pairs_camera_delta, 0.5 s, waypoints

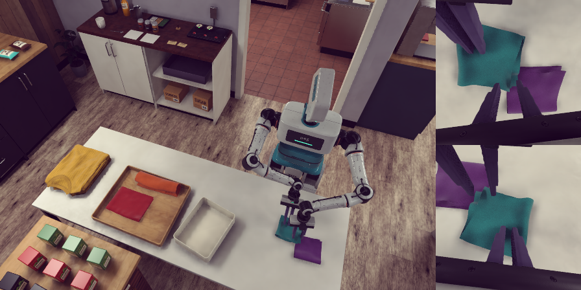R 415 469 1819, -15 94 31, -96 -22 19, 13. L 458 525 1733, 0 76 65, 99 7 -9, 36. Base. Camera 1721, -1 -64 -77

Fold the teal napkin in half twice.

R: position x=+0 y=+0 z=+0 | L: position x=-3 y=+20 z=+21 rotation rx=-0.3 ry=-0.3 rz=-0.7 | base forward=+0 left=+0 turn_left=+0.0
